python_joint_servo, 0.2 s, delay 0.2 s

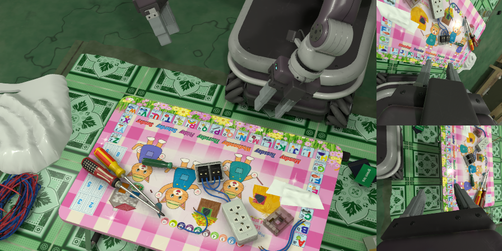R joints 38 21 41 103 62 38 -19, 372 -278 436, 28 47 -84, 92 13 38, 70. L joints -8 34 35 68 44 37 -11, 555 28 467, 17 -44 -88, 23 -85 48, 40. Torso joints 259. Camera 1347 201 1429, -56 -26 -78, -34 94 -7
right.servo_j([0.664, 0.358, 0.718, 1.801, 1.087, 0.664, -0.330])
right.gripper.move(0.070)
left.servo_j([-0.133, 0.589, 0.619, 1.182, 0.772, 0.643, -0.197])
left.gripper.move(0.040)
torso.move(0.259)

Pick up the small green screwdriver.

right.servo_j([0.496, 0.484, 0.644, 1.638, 0.831, 0.650, -0.415])
right.gripper.move(0.063)
left.servo_j([-0.198, 0.669, 0.581, 1.013, 0.688, 0.686, -0.542])
